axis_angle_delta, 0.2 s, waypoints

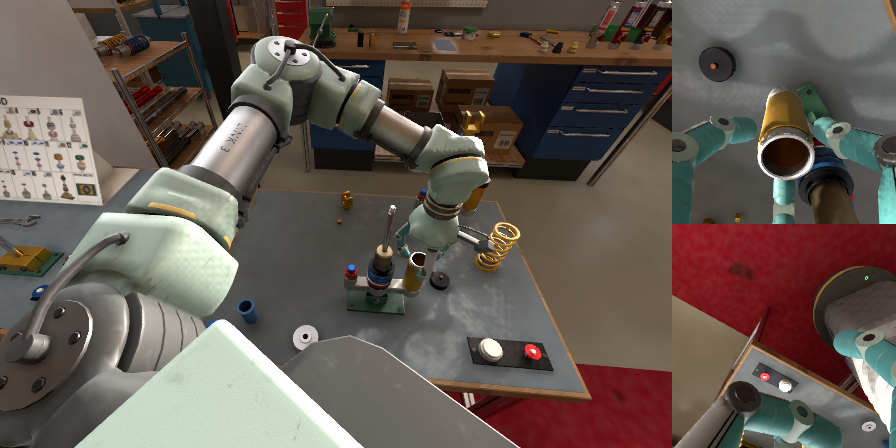R 336 -382 1129, 0 0 -100, -58 82 0, 71, tips 0 29 102, 44 25 147, -44 26 146. L 476 121 892, -1 1 -100, -87 -49 1, 50, tips 0 33 147, 29 -15 146, -28 -16 146. Base. Head 38 46. Camera 89 48 1370, 55 43 -72, 61 -79 0

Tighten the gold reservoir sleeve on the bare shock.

right position: 0.0 0.0 0.0; rotation: -0.96 0.13 0.23 0.1; gripper: 7.1; thumb: 0.0 0.0 0.0; index: 0.1 0.1 0.0; middle: 0.0 0.0 0.0
left position: 0.0 0.1 0.0; rotation: 0.01 -0.01 1.00 35.5; gripper: 5.1; thumb: 0.0 0.0 0.0; index: 0.0 0.0 0.0; middle: 0.0 0.0 0.0
base: 0.0 0.0 0.0
